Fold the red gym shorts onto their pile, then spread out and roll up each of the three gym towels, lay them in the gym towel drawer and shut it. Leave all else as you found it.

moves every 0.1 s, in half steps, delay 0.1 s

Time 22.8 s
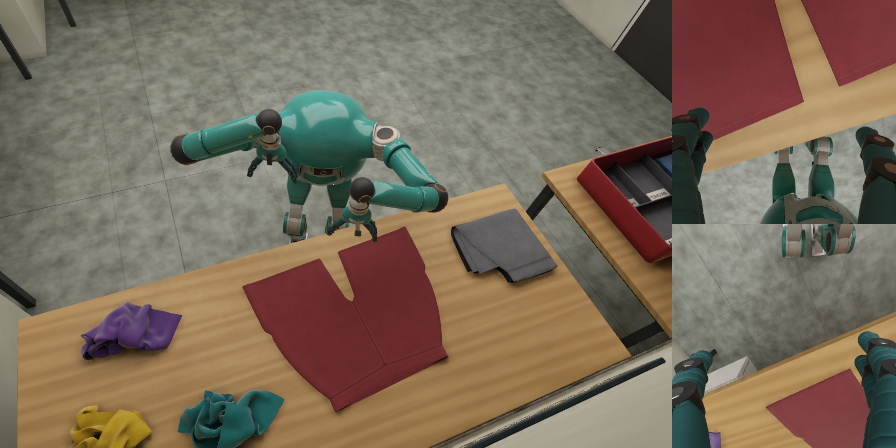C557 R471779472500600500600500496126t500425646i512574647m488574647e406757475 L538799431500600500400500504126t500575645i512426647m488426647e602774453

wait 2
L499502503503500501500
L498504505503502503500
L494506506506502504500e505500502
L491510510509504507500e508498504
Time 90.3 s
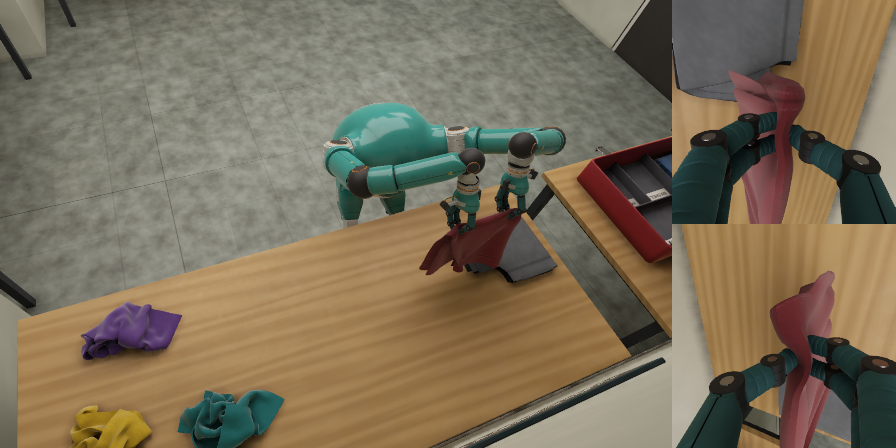C557 R618765417515593466460537584003t500505642i512525645m488525645e540742440 L658764435516593466539463416002t500509643i512490645m488491645e697745496

B490533505
B491531505
B491530505
B491529505
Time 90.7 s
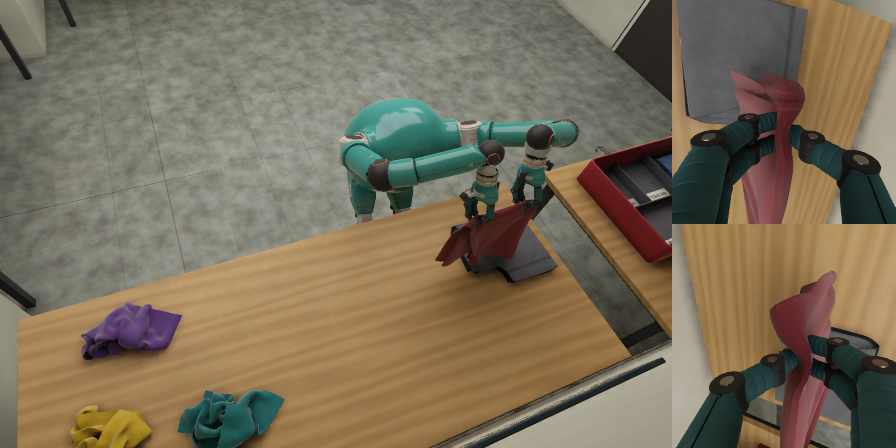C557 R633765425516593467459537583003t500505642i512525645m488525645e555742447 L673764444516593467540463416002t500509643i512490645m488491645e711745505

B491527504
B492525504
B493523504
B494522503
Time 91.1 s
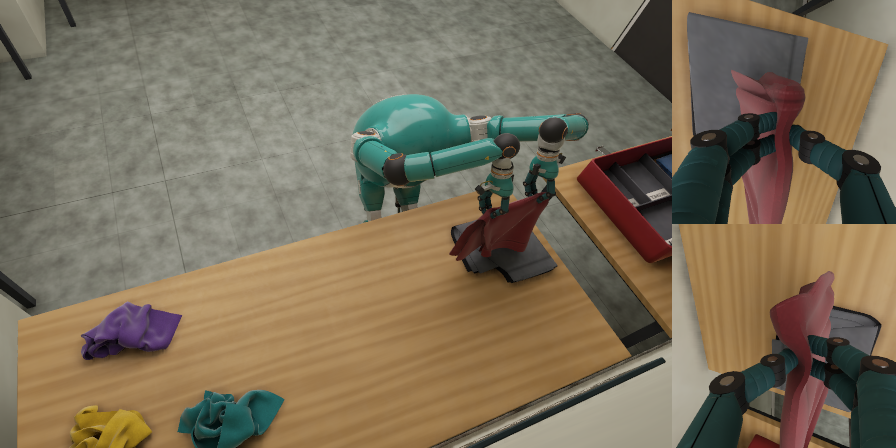C557 R645765432516593467458537583003t500505642i512525645m488524645e567742453 L685764451517593467541463417002t500509643i512490645m488491645e722745514

B494520503
B494518503
B495516503
B496514502
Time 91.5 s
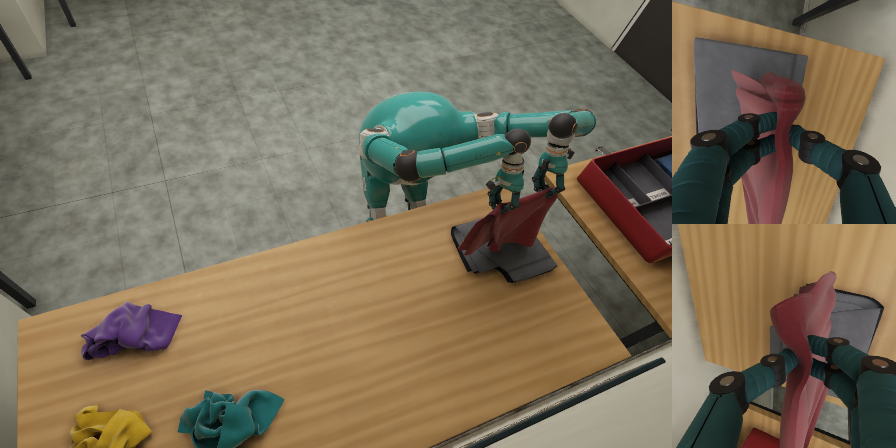C557 R654765437517593467457537582003t500505642i512525645m488524645e576742458 L693764457517593467542463417002t500509643i512490645m488491645e731745520

B497511502
B497509501
B498507501
B498505501
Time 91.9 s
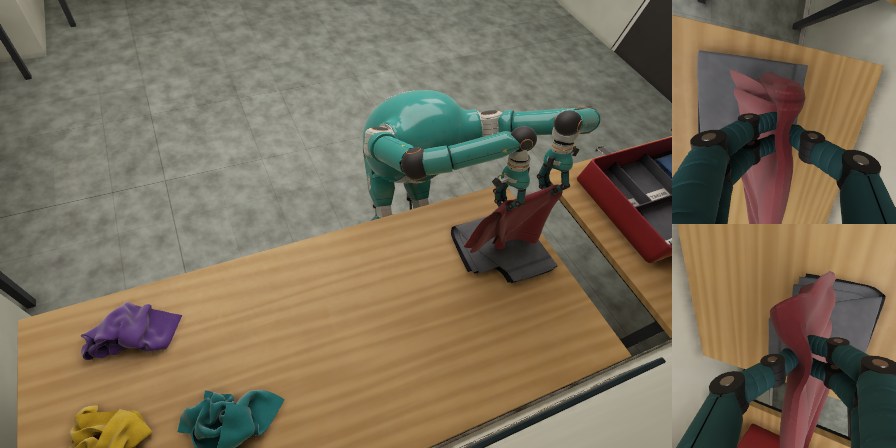C557 R659765440517593467457537582003t500505642i512525645m488524645e581742460 L698764460517593467542463417002t500509643i512490645m488491645e735745523

B499503501
hold
hold
hold
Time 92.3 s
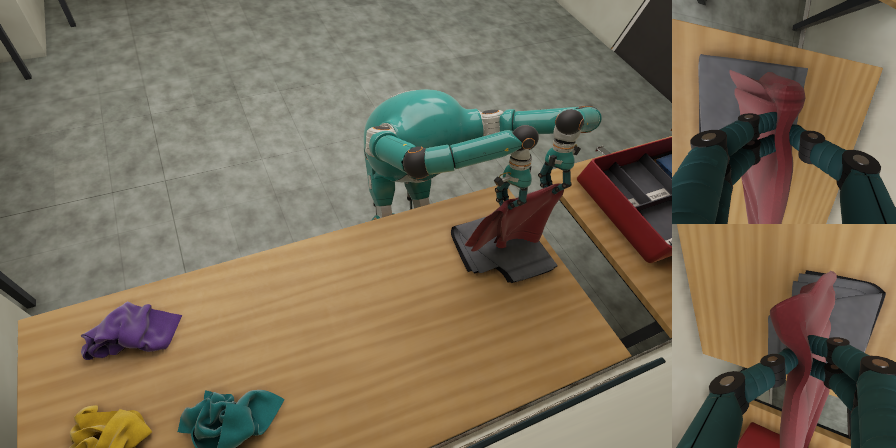C557 R660765441517593467457537582003t500505642i512525645m488524645e582742461 L699764460517593467542463417002t500509643i512490645m488491645e737745525

hold
hold
hold
hold
hold
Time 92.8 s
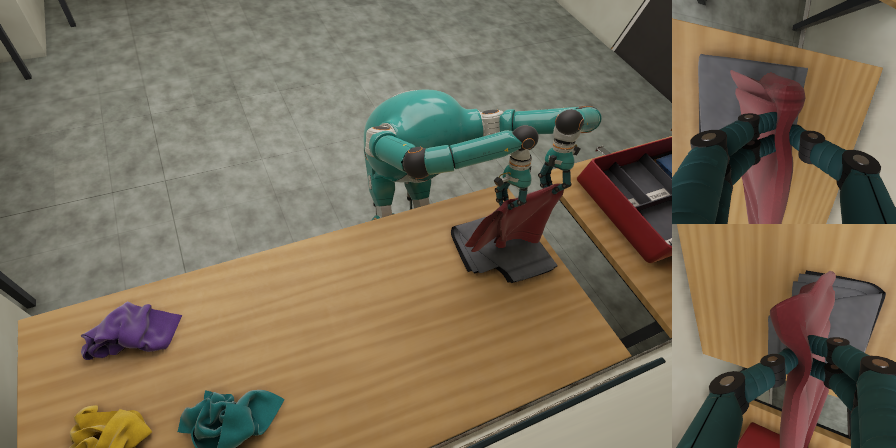C557 R660765441517593467457537582003t500505642i512525645m488524645e582742461 L699764460517593467542463417002t500509643i512490645m488491645e737745524

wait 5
R508498480495502498500 L510498480495502498500
R516498462490504495500 L519498459490504495500
R520500455487504494500 L525498451487504494500
R520500455487504492500 L524498453487504492500
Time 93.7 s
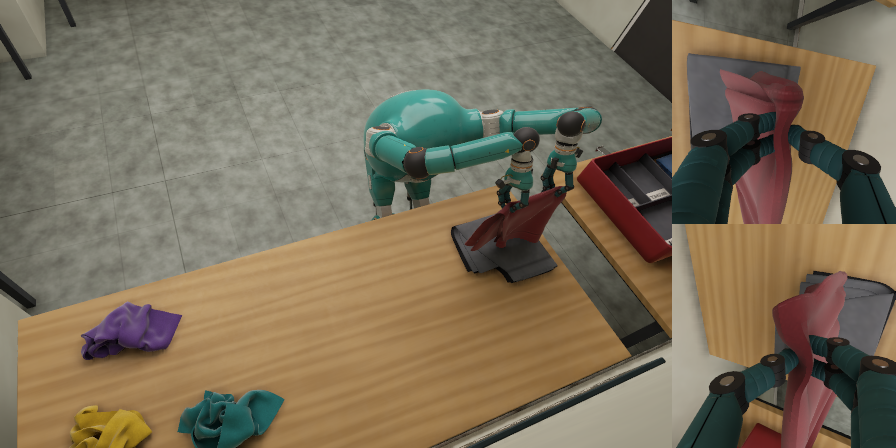C557 R662764437518591464458541581003t500505642i512525645m488524645e583743461 L701763456518591464541459418002t500509643i512490645m488491645e737746524

R520498455487504492500 L524498453487502492500
R518498455487504494500m500480493 L524498453485502495500
R518498455487504494500 L524498453485504495500
R518498455487504492500 L524496455487504492500e502504499
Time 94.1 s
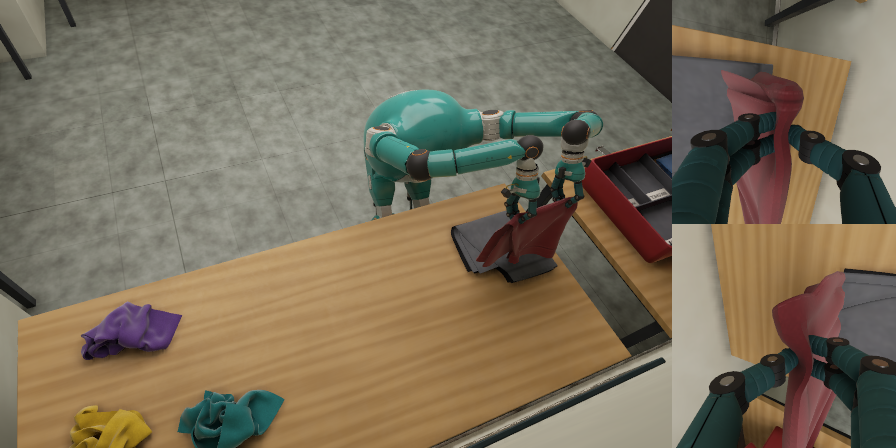C557 R666764426521587455463550578003t500505642i512525645m488524645e586744461 L706763445521587455537450422002t500509643i512490645m488491645e737748521

R517502458487502494500m500480494 L522500456487502494500e499502498
R515506459488500496500 L519506457488502496500
R515510459488502496500e501508497 L519510457488502496500
R513510459489502493500e502506495 L519508459487500494500
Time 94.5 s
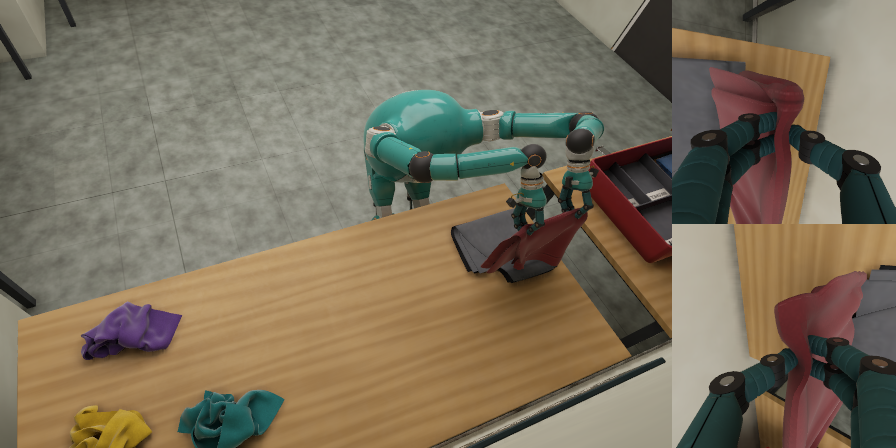C557 R670765417524581447466558574003t500504642i512525645m488524645e588747460 L711764435524581447533442426002t500509643i512490645m488491645e737749520

R513508459489500493500e504508494 L517506460487500494500
R513508459488500496500 L517508460490502495500
R515508459488502496500 L519510457490502495500
R515512460490502495500 L517512460488500496500
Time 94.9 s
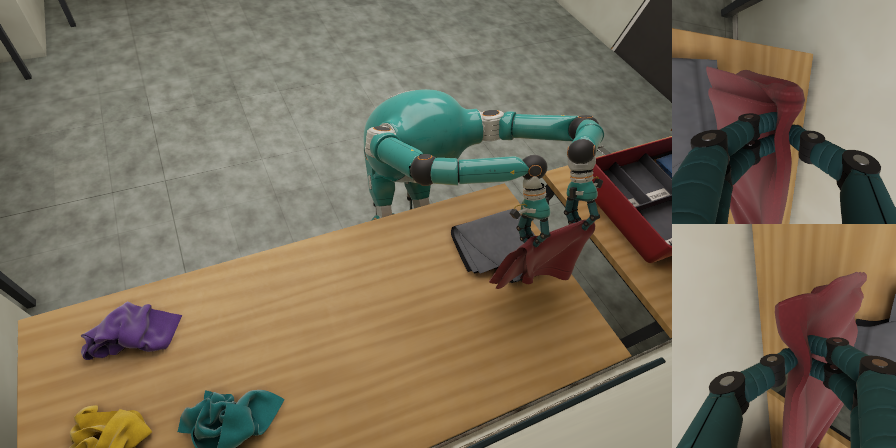C557 R673767408526576440469565569003t500504642i512524645m488524645e590748460 L714765426526576440529435430002t500509643i512490645m488491645e737751518

R509518471492500496500 L511518473
R505524483495500498500 L507522485495500498500
R502526489 L505526490
R502528493497500499500 L502526495497500499500
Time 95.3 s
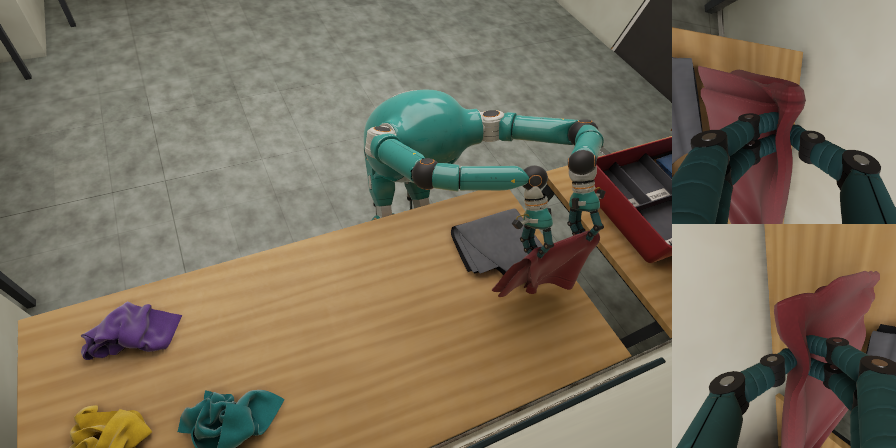C557 R676770401528572436472570566003t500504642i512524645m488524645e591752458 L717769419527572436528430434002t500509643i512490645m488491645e737754516

R495524508 L498524511
R488518526 L491520529
R485518535 L486516537
R486520537 L486518539
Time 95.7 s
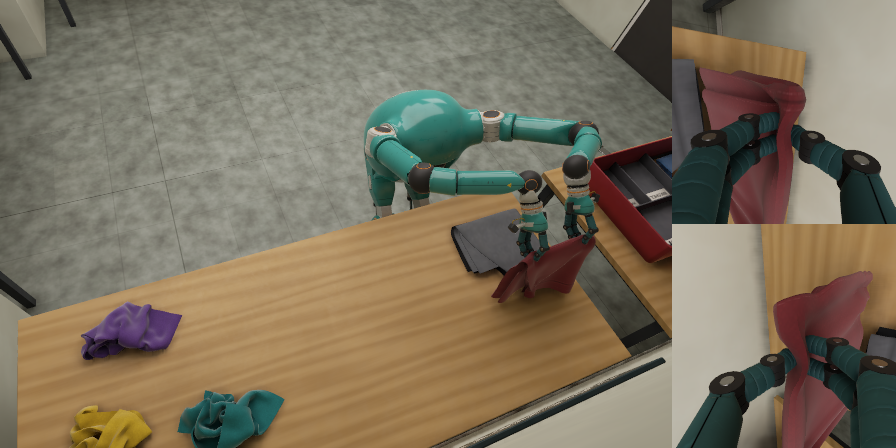C557 R675776403528571435472571565003t500504642i512524645m488524645e588754456 L716775421528571435527429435002t500509643i512490645m488491645e740756518

R485520535 L488518536
R486518537e478494497 L488518536
R486522537 L486522537e513500525
R484526538 L486526539
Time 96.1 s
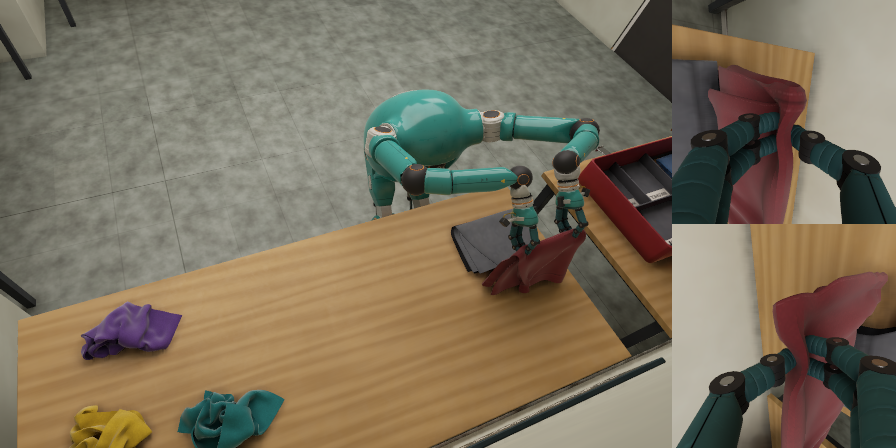C557 R672780411528570435472571565003t500504642i512524645m488524645e582754455 L713778429528571435527429435002t500509643i512490645m488491645e743757522

R484528538 L486528539
R484528538 L486530537
R484528538 L486530537
R484530538 L486528539
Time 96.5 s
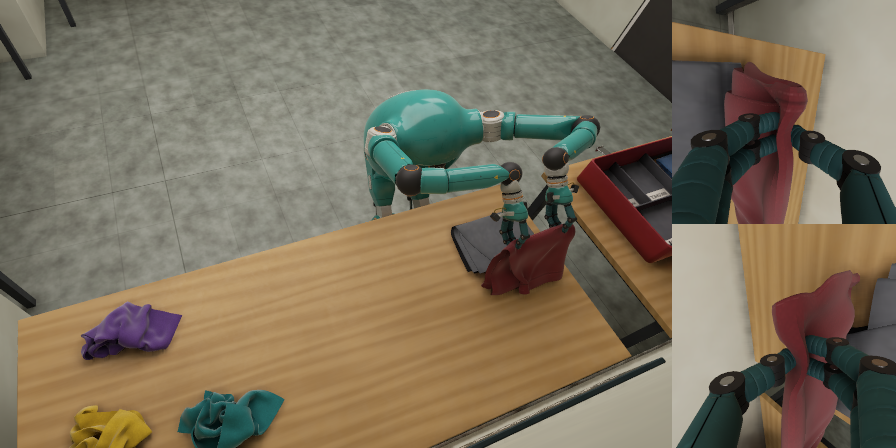C557 R669786419528570435472571565003t500504642i512524645m488524645e578754453 L710785437528571435527429435002t500509643i512490645m488491645e745758527

R483528536 L486528537
R484528533 L487526534
R490518520 L493516522
hold
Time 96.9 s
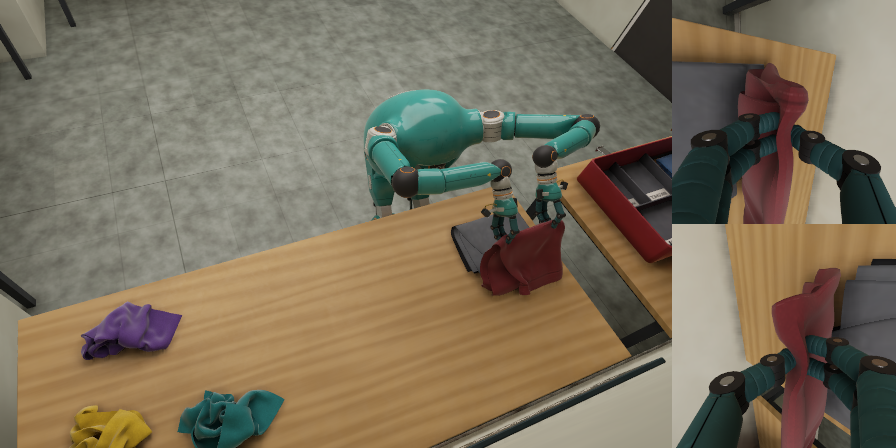C557 R666792427528570435472571565003t500504642i512524645m488524645e575755452 L707791445528571435527429435002t500509643i512490645m488491645e747760530

L501500502
hold
R500498500
hold
hold
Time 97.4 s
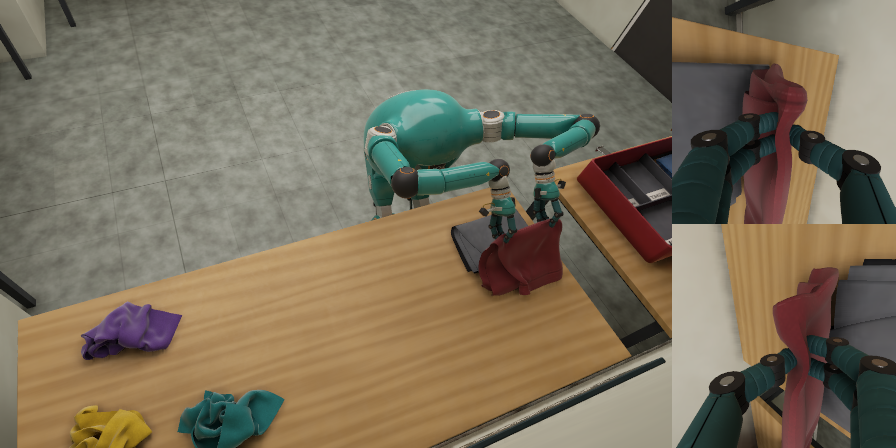C557 R666793428528571435472571565003t500504642i512524645m488524645e575755452 L706791446528571435527429435002t500509643i512490645m488491645e747760531

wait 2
R494510513 L496510512498500501500
R489520527498500501500 L491522527
R488524532 L487526534
R487524530 L488524532497500499500
R488526532498500501500e498498501 L487526530
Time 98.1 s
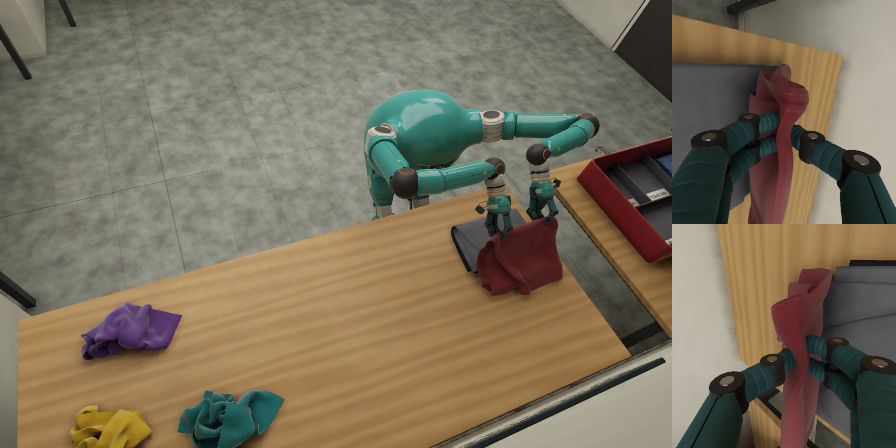C557 R664796433528570435472571564003t500504642i512524645m488524645e575756452 L705795451528570434527429435002t500509643i512490645m488491645e749761533

R488526532 L488526532
R489524534 L488526532e502498510
R489524534499500498500 L488526532497500499500
R488526532497500499500 L490520525
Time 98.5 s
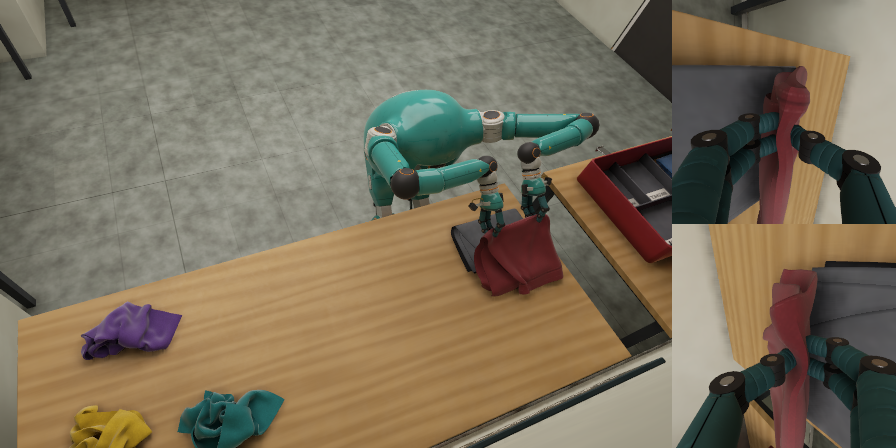C557 R661802440528569434472572564003t500504642i512524645m488524645e575756452 L702801457528569434527428436002t500509643i512490645m488491645e750762535

R489524529 L495510515
R494514519 L499502504
hold
hold
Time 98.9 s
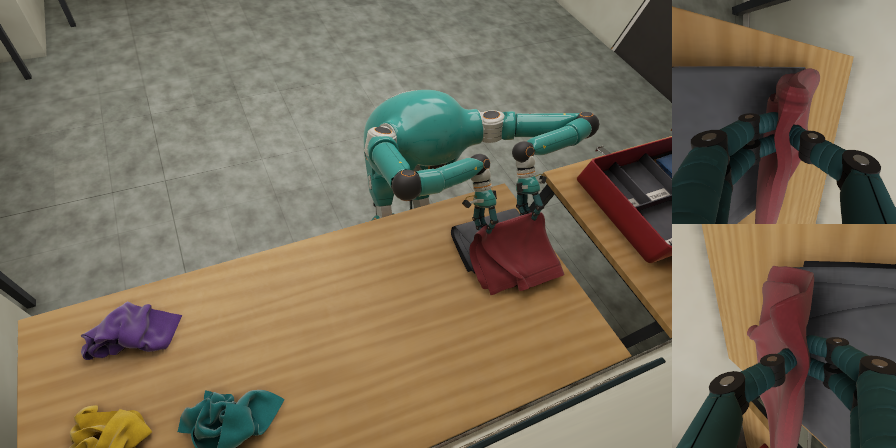C557 R660807445529568433473573563003t500504642i512524645m488524645e576758451 L701804461528568433527427437002t500509643i512490645m488491645e750762536

L500500500
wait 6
R500500500
R499500498 L501500497 B499500500
R500500494 L502500493 B497500500
R503500490 L503498490 B494500500
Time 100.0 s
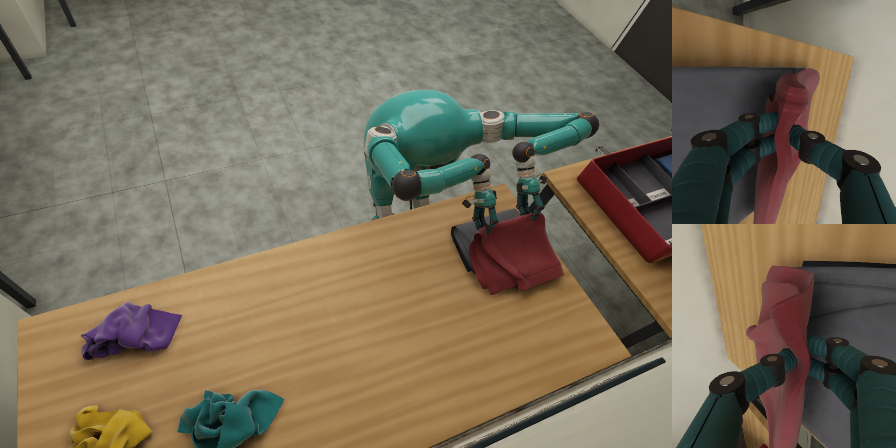C557 R660807445528569433472573563003t500504642i512524645m488524645e576758451 L701804461528569433527427437002t500509643i512490645m488491645e750762536

R504500488 L504498488 B492500500
R503498486 L505500485 B491500500
R505498479 L506500481 B490500500
R506500476 L506500476 B488500500
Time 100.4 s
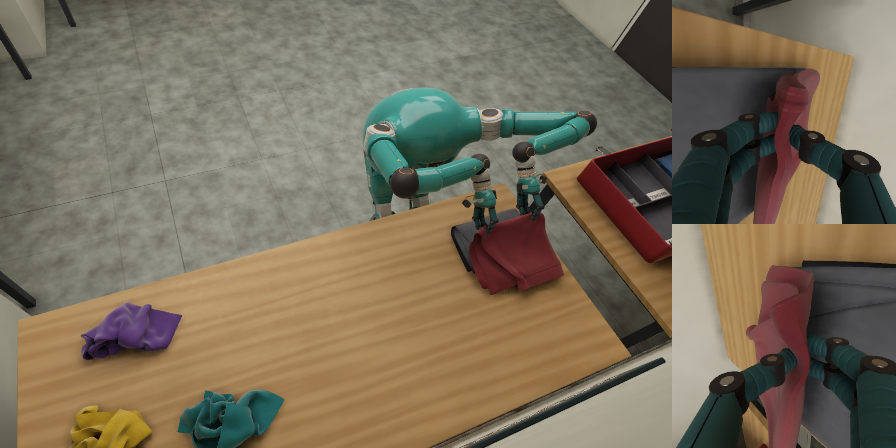C557 R660807446528569433472573563003t500504642i512524645m488524645e575758454 L701804461528569433527427437002t500509643i512490645m488491645e749762537

R506500475 L508498474 B487500500
R508498474 L508498474 B486500500
R507498472 L507500472 B485500500
R508500469 L509500471 B484500500
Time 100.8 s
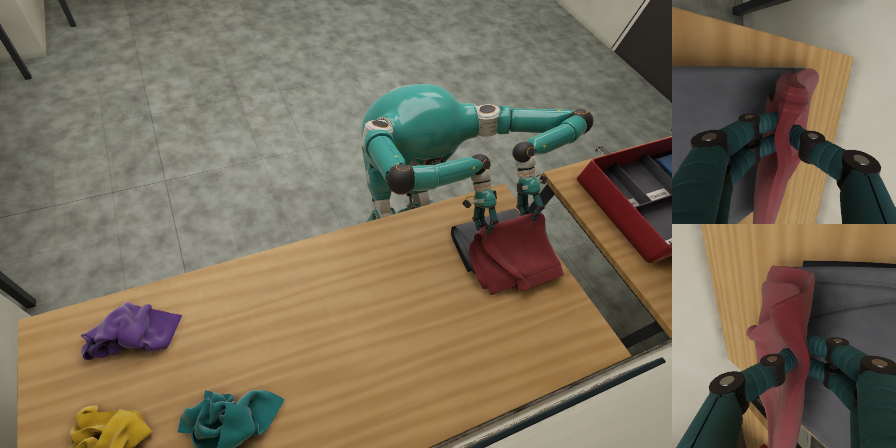C557 R660807445528569433472573563003t500504642i512524645m488524645e573760459 L701804460528569433527427437002t500509643i512490645m488491645e747763540

R508500469 L509498471 B484500500
R507500472 L509498471 B484500500
R509498471 L508500469 B484500500
R509498471e500498500 L509500471 B485500500
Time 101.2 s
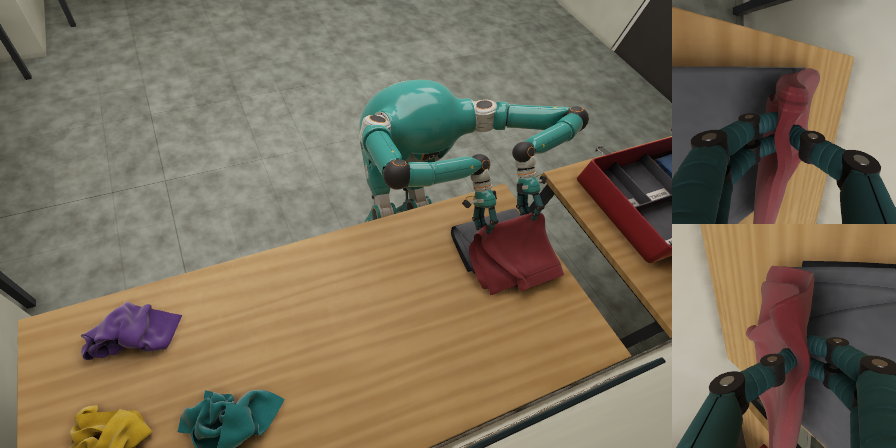C557 R660807445528569433472573563003t500504642i512524645m488524645e571761465 L701804461528569433527427437002t500509643i512490645m488491645e744764544

R507500472 L509500473 B486500500
R506500475 L508500474 B487500500
R506502476 L506500476 B487500500
R505498479 L505498479 B489500500
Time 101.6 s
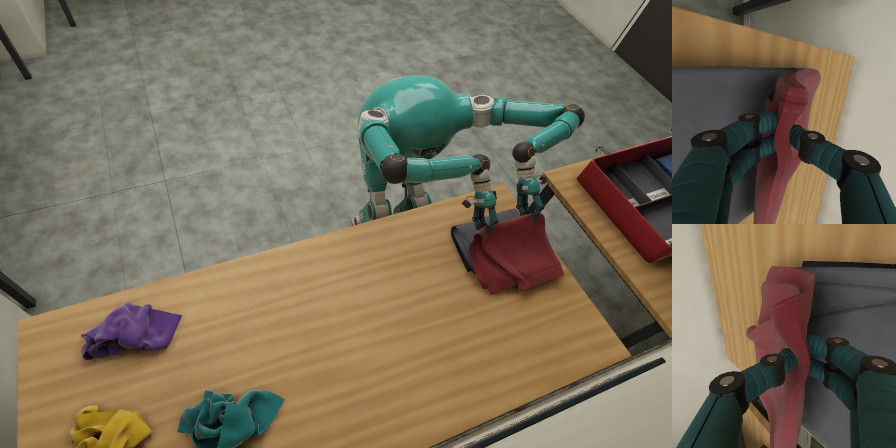C557 R660807445528569433472573563003t500504642i512524645m488524645e569762471 L701804461528569433527427437002t500509643i512490645m488491645e741764548

R505498483 L505498483 B490500500
R503500486 L503500486 B492500500
R503500490 L505500490 B494500500
R502498493 L502500493 B497500500
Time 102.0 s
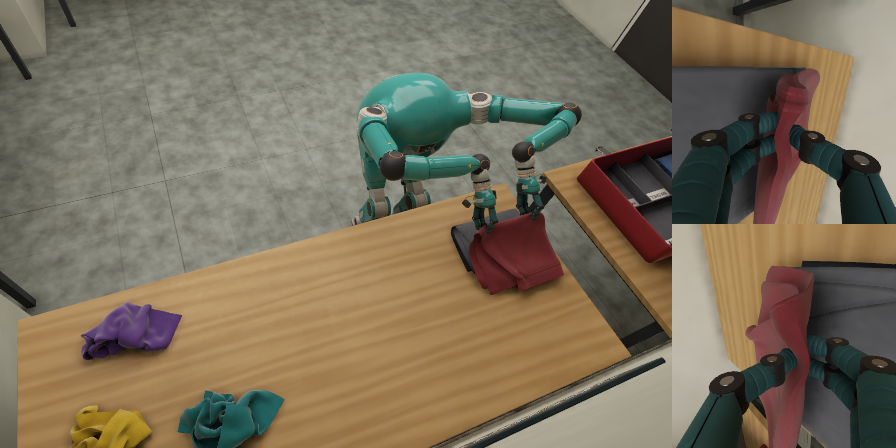C557 R659807446528569433472573563003t500504642i512524645m488524645e569763475 L701804461528569433527427437002t500509643i512491645m488491645e740764550

L501500496
hold
hold
hold
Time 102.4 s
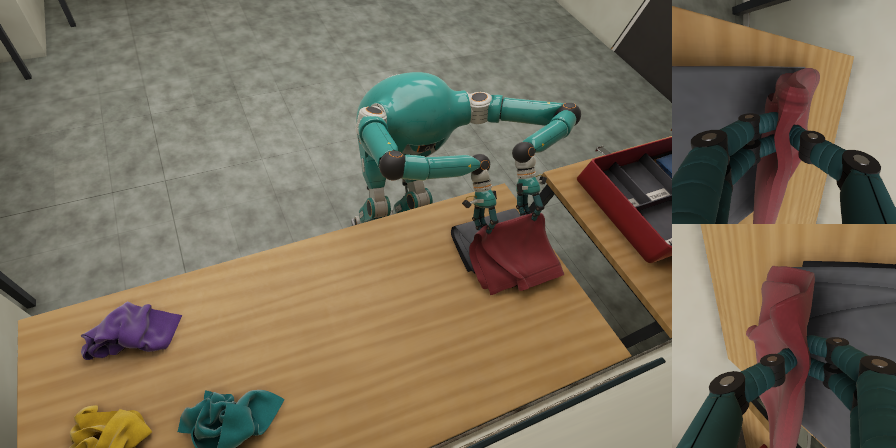C557 R660807445528569433472573563003t500504642i512524645m488524645e568763475 L701804460528569433527427437002t500509643i512491645m488491645e739765550

R496510512 L495512515497500499500
R493522522497500499500 L488524526
R491526527495500498500 L486530531497500499500
R489524527 L484530531496500499500
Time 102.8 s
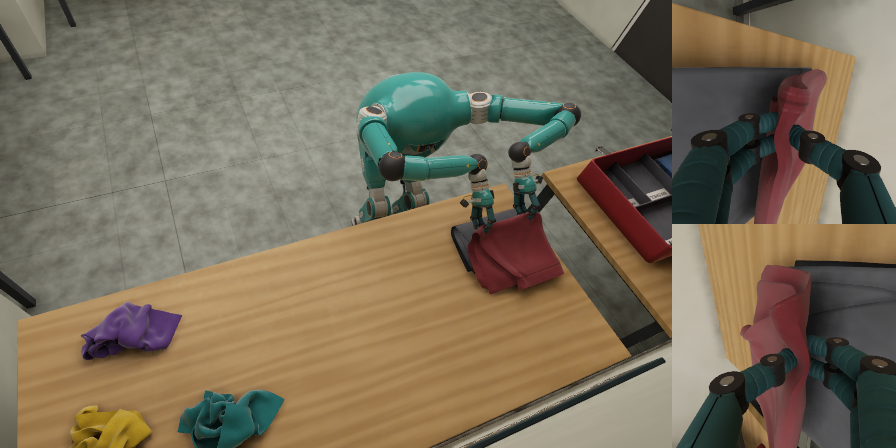C557 R659810448529568432473574562002t500504642i512524645m488524645e568764475 L699807464529568432526426438002t500509643i512491645m488491645e740765551

R489524529497500499500 L486530533
R491526529497500499500 L488530532497500499500
R491526529497500499500 L488528532497500497500
R491524529497500499500 L486528531497500497500
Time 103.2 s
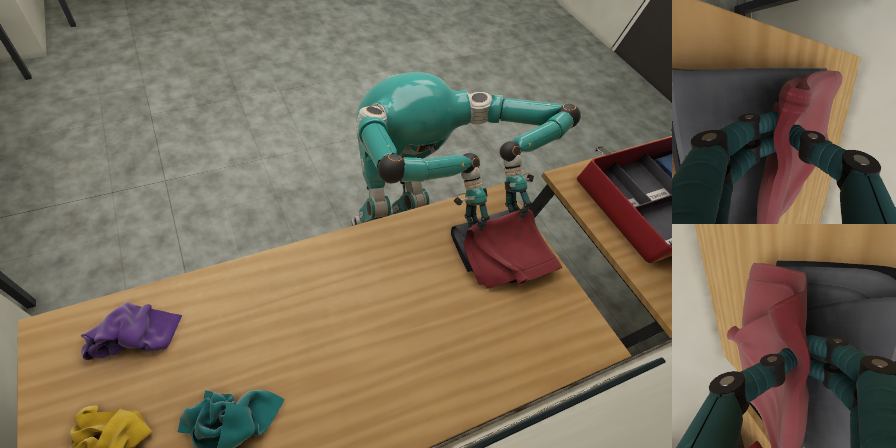C557 R657815454530566431474576560002t500504642i512524645m488524645e568766474 L696814471529565430525424440002t500509643i512491645m488491645e741768552

R490524525495500498500 L487526528497498499500
R491524522 L489524523496500499500
R492524520497500499500 L492522520495500498500
R493520517496500499500 L493520517
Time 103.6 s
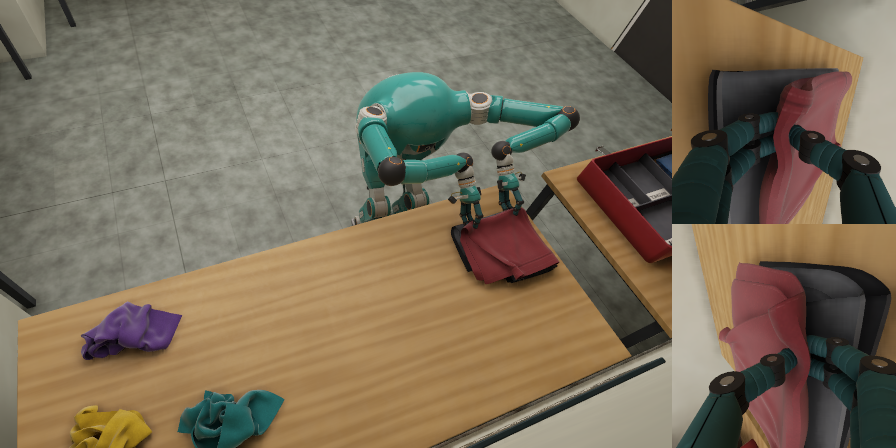C557 R655820459531563429475578558002t500504642i512524645m488524645e568768474 L694819476530563428524422442002t500509643i512491645m488491645e742770552

R494512513497500499500i500481494 L495514510
Rm500481493
R498510501t500522484
L500500500
hold
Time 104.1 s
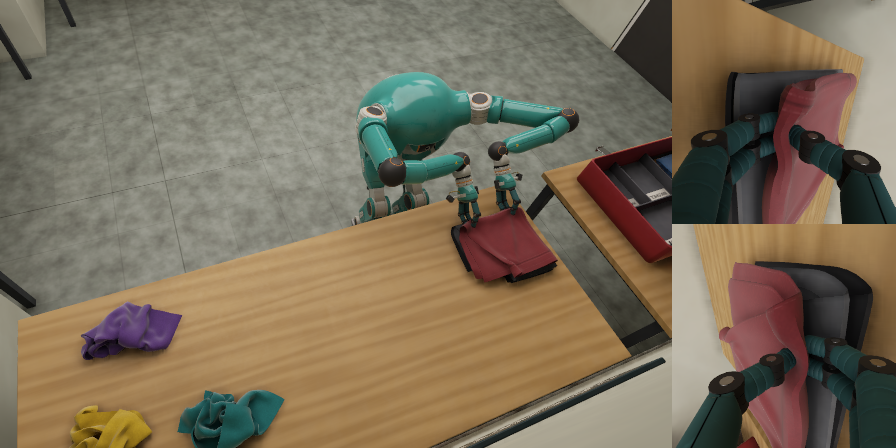C557 R654821461531562428476579557002t500504643i512523645m488523646e569769474 L693821478531562428524422443002t500509643i512491645m488491645e742771551

Rt500507494
Rt500487501
Rt500487501
Rt500485501
Rt500483501
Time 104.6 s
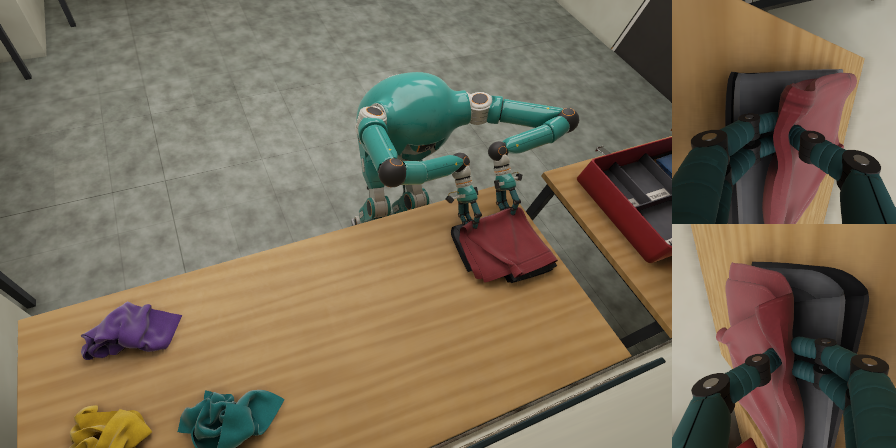C557 R654823461531562428475578557005t500489645i512512642m488511642e569770473 L693822478531562428524422443002t500509643i512491645m488491645e742771551

Rt500482501
Rt500481501
Rt500484500
hold
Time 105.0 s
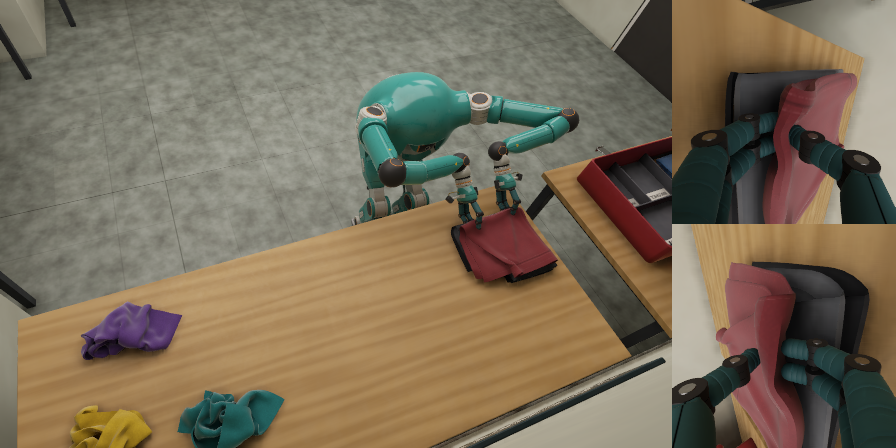C557 R654823461531562428476579557019t500469646i512506639m488505639e569770473 L693821478531562428524422443002t500509643i512491645m488491645e742771551

hold
R500500500
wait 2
Lt500515502
Lt500520503
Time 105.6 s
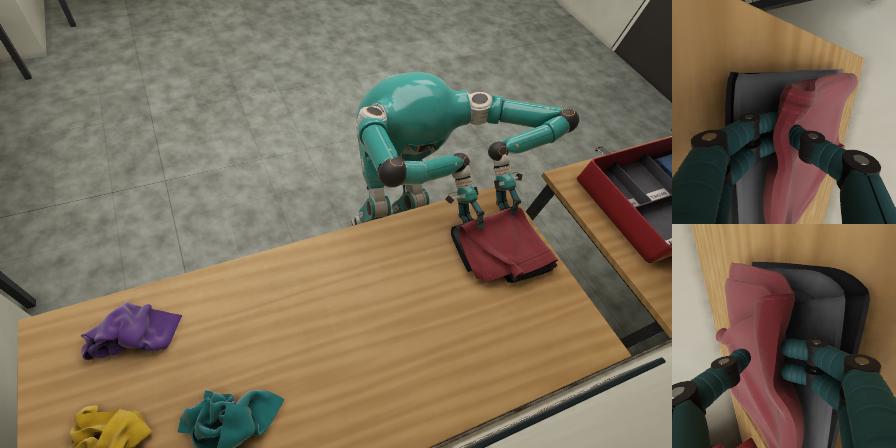C557 R654823461531562428476579557027t500461646i512506639m488504639e569770473 L693821478531562428524422443002t500510643i512491645m488491645e742771551

Lt500521502
Lt500518501
Lt500511500
hold
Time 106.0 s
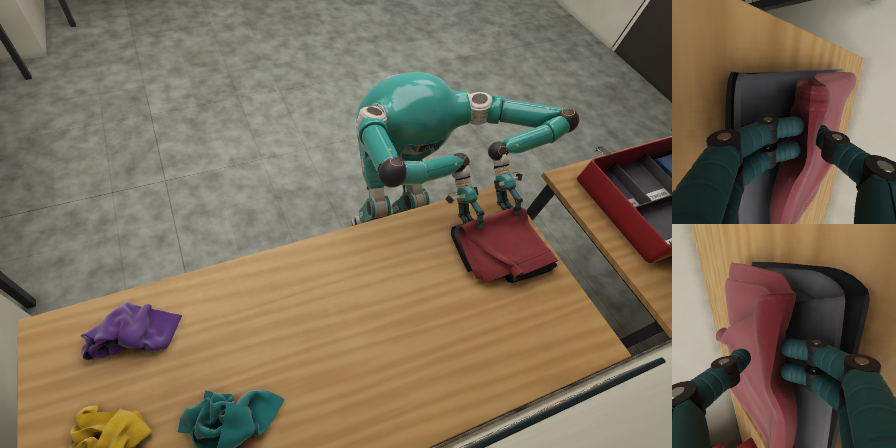C557 R654823461531562428476579557027t500461646i512506639m488504639e569770473 L693821478531562428524422443009t500534646i512508636m488508637e742771551

hold
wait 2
R498488507505500502500t500510500i500522507m500524508 L499494504503500501500t500491500i500468511m500468510
R495478515511500507500 L500488511508500505500
R491478522518500508500 L495486521517500507500i500472508
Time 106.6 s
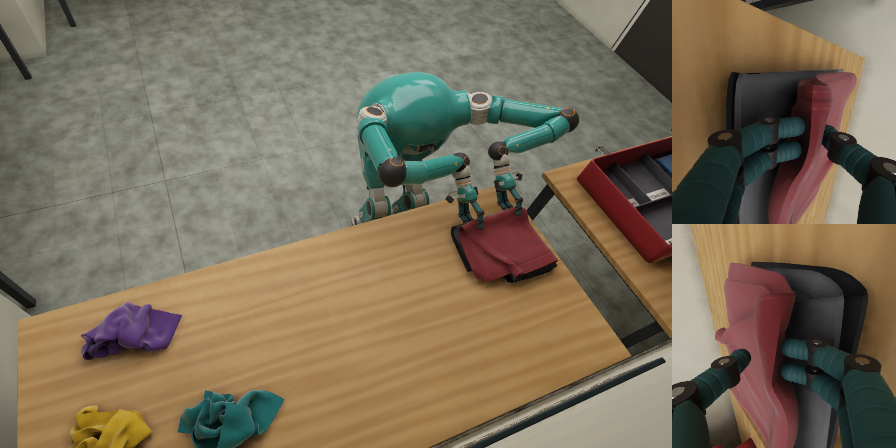C557 R654822462531563429475578558029t500462646i512508641m488507640e569769474 L693821479531563428524422442015t500537646i512505638m488505639e742771551

R487488530522500509500 L492488531522500509500i500482502m500483502
R486492531525500510500 L490490531523500511500
R487492530523500511500m500501500 L490492531523500511500
R489492527520500510500e495484504 L491490529522500509500
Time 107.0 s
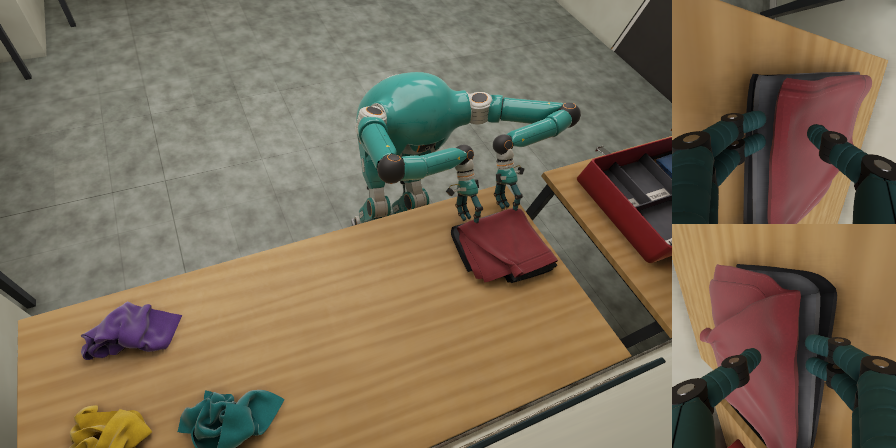C557 R651819468526575439470566569040t500471646i512527646m488528647e567766474 L692819485526574438529433432038t500530646i512474646m488474646e742768555

R489490527520502508500 L492488526520498510500
R490480519520508503500i500501500 L494478519517494511500
R493470511518516498500 L498470513513490512500
R496464506518520496500 L501464508510488511500
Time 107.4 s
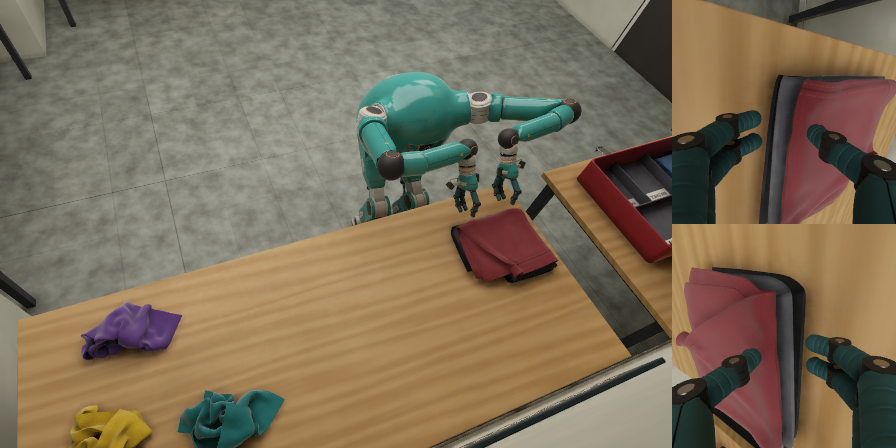C557 R648816474521585451469553579040t500471646i512527646m488528647e567763475 L690816490521584451535446423041t500530646i512472646m488472646e742765557

R496464506518520496500 L501464508510486511500
R494464506518520496500 L499462509509486512500e496482506
R493464505516520496500 L498462507509486512500e496482506
R494462500515524495500 L501462504510486511500e494484500
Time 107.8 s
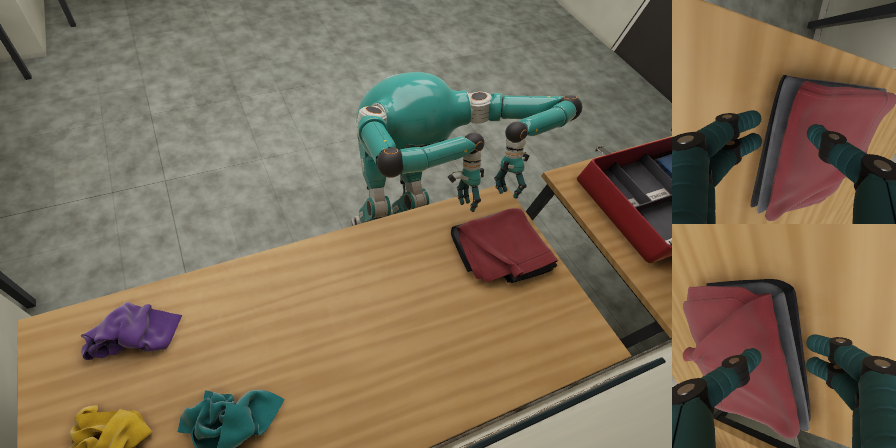C557 R647809476517590460483543589040t500471646i512528646m488528647e566760476 L690808493518589459547456424041t500530646i512472646m488472646e741762558

R495460498515526495500 L504462499510484511500
R494460494514528497500 L503460497508484510500
R494460494514528497500 L503458497508484510500
R494460496513526495500 L503458497508484510500
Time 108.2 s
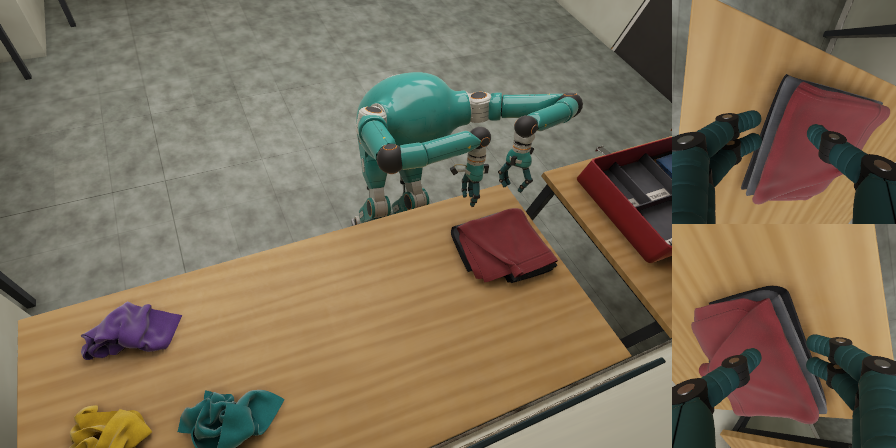C557 R646800475513594467502532595040t500471646i512528646m488528647e566757478 L690799493514593467559465427041t500530646i512472646m488472646e740758557

R494460494513526495500e499480509 L502458495508484510500
R494460494514528497500e502478510 L502460495507484508500
R494462494514526497500e501484508 L503464497507484508500
R497478497508516497500 L501478497506490504500
